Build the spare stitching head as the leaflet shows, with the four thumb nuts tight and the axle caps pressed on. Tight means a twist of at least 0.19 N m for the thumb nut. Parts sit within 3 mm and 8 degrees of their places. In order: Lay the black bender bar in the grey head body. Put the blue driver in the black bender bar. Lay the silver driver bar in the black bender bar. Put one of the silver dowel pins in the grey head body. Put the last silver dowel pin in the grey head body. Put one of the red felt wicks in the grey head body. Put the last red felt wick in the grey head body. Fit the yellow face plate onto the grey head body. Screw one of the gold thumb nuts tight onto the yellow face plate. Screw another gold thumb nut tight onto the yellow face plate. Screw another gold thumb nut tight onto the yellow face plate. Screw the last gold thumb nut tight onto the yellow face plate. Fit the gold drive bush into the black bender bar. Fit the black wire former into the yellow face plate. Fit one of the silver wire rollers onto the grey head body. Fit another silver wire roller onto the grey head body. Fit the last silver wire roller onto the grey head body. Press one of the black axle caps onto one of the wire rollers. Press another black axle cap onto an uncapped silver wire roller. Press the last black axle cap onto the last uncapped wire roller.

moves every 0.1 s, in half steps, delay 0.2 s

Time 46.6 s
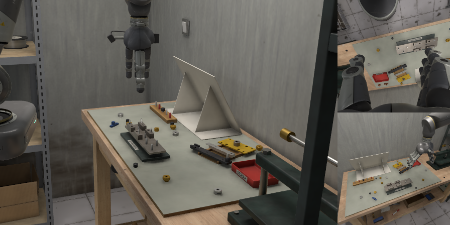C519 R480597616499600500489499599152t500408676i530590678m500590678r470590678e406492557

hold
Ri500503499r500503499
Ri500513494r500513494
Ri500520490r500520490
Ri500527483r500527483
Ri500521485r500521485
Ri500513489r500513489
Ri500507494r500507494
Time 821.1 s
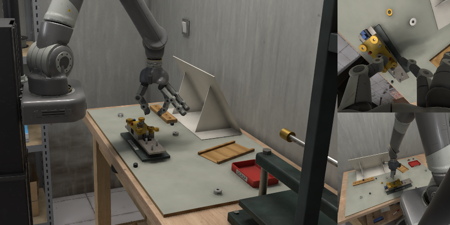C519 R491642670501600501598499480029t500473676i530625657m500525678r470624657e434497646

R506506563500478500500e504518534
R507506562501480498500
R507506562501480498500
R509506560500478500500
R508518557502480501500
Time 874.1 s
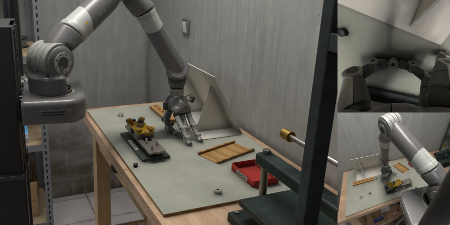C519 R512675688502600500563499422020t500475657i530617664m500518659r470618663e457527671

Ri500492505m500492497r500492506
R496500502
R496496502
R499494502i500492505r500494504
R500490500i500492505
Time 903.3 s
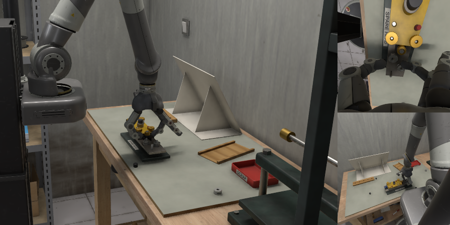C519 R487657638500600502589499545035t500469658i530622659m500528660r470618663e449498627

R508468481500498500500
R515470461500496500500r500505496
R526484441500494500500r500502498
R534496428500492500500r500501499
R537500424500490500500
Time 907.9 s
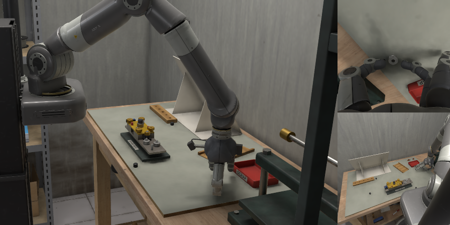C519 R546672568500600501519499598035t500469658i530622659m500528660r470624657e481529579

R500508500
R500508500
R500506500
R498504499
hold
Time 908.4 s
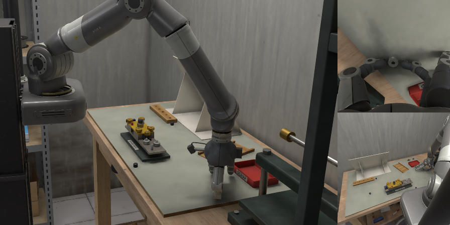C519 R546674568500600501519499598035t500469658i530622659m500528660r470624657e481530578

R500502500
hold
R499502502
R500502500
R500502500
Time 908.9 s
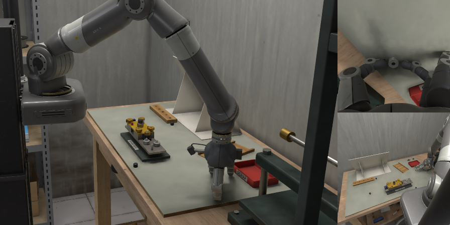C519 R546675568500600501519499598035t500469658i530622659m500528660r470624657e482530578

R500502500
R500502500
R500504500
hold
R500500500m500501501
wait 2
Rt500500501
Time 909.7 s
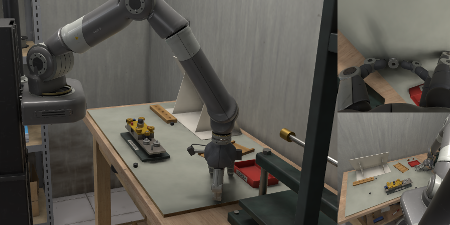C519 R546675568500600501519499598035t500470658i530622659m500528660r470624657e482531578

hold
hold
R499500502
hold
R497500500
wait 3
Rt500505500i500502498m500495500
hold
Rm500495500
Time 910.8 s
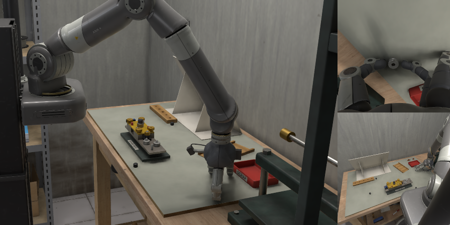C519 R546675568500600501519499598034t500470658i530622659m500528660r470624657e482530578

Rt500503500m500495500
Rt500503500m500495500
Rm500496500
Rt500499499m500499499
Rt500501498i500502498m500496498r500498502
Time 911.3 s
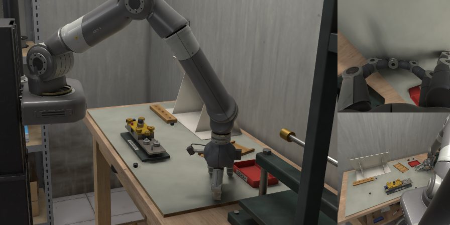C519 R546675568500600501519499598023t500475658i530621660m500521661r470624657e482530578

Rt500503498i500498501m500494497r500494505
Rt500504498i500494505m500493497r500493506
Ri500492506r500492506
R500500500500500500500t500505498i500492506m500493497r500492506
Ri500492506r500492506
Rm500492497r500492505
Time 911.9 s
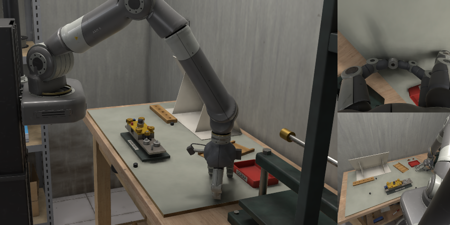C519 R546675568500600502519498598021t500475657i530616664m500519660r470617664e481530578

Rr500492505
R500502497i500495504r500492505
R500498497r500492505
R498494499
R498488499r500492505
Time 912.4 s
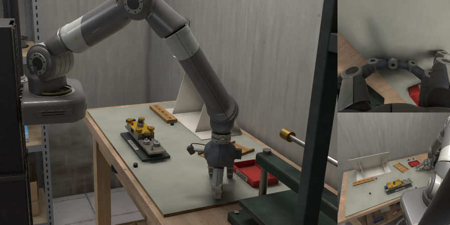C519 R546674568500600503519497598020t500475657i530612667m500519660r470611668e481530577

R500484500i500497502r500492505
R500480500i500497502r500493504
R500478500
R500470500
R500456500r500498501
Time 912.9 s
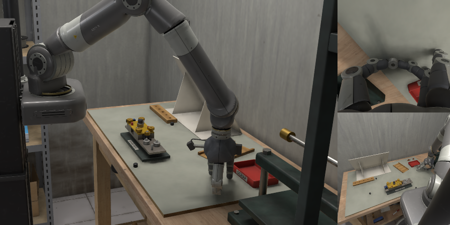C519 R546669568500600501519499598020t500475657i530607671m500519660r470599675e479527578

R495446506500504500500
R486446514500510500500
R476460524500516503500
R470478532500522503500
R466490534500524500500
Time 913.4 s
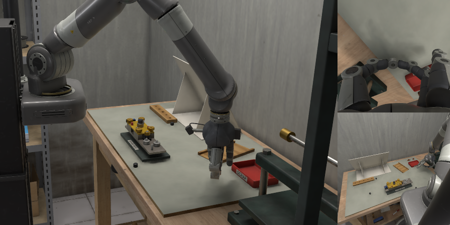C519 R543657571500600501526499597020t500475657i530606671m500519660r470598675e473518582

R466494534500526500500
R466496534502526501500
R464498536502524501500
R464496536500524500500
R463496537500524500500
